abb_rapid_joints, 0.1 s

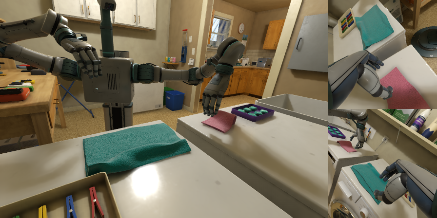R joints 125 52 91 127 88 59 -161, 389 41 203, 8 28 -96, 61 75 27, 36, tips 15 22 122, 21 73 123, 4 73 123, -13 74 120, -28 75 108. L joints 112 97 93 97 -29 -131 -2, 380 495 89, -21 29 -93, -56 75 36, 65, tips 15 -7 122, 21 -88 123, 4 -88 123, -13 -89 119, -27 -88 104. Torso joints 665. Camera 936 249 284, -93 8 -35, 6 100 5
T_ROB_R: MoveAbsJ [125.5,52.3,91.3,127.4,88.2,58.9,-160.6], vmax, fine, tool0;
T_ROB_R: g_MoveTo 36.3;
T_ROB_R: Set_thumb [15.3,21.8,122.2];
T_ROB_R: Set_index [21.2,73.3,122.9];
T_ROB_R: Set_middle [4.3,73.1,122.8];
T_ROB_R: Set_ring [-12.6,73.8,119.9];
T_ROB_R: Set_little [-27.5,75.4,107.5];
T_ROB_L: MoveAbsJ [111.6,96.5,92.6,96.7,-29.1,-130.7,-1.6], vmax, fine, tool0;
T_ROB_L: g_MoveTo 65.4;
T_ROB_L: Set_thumb [14.7,-7.4,121.9];
T_ROB_L: Set_index [21.0,-87.8,122.8];
T_ROB_L: Set_middle [4.2,-87.9,122.6];
T_ROB_L: Set_ring [-13.0,-88.6,119.1];
T_ROB_L: Set_little [-27.4,-88.4,104.5];
Set_torso [665.2];

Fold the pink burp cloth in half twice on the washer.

T_ROB_R: MoveAbsJ [125.6,52.2,91.3,127.4,88.2,59.0,-160.6], vmax, fine, tool0;
T_ROB_R: g_MoveTo 36.4;
T_ROB_R: Set_thumb [15.4,21.3,121.7];
T_ROB_R: Set_index [21.4,73.7,122.7];
T_ROB_R: Set_middle [4.0,73.2,122.5];
T_ROB_R: Set_little [-28.0,74.9,107.6];
T_ROB_L: MoveAbsJ [113.4,100.8,92.1,92.9,-25.8,-127.6,-9.7], vmax, fine, tool0;
T_ROB_L: g_MoveTo 65.7;
T_ROB_L: Set_thumb [14.7,-6.9,121.9];
T_ROB_L: Set_index [21.0,-88.1,122.8];
T_ROB_L: Set_middle [4.2,-88.3,122.5];
T_ROB_L: Set_ring [-12.9,-89.0,119.1];
T_ROB_L: Set_little [-27.4,-88.8,104.5];
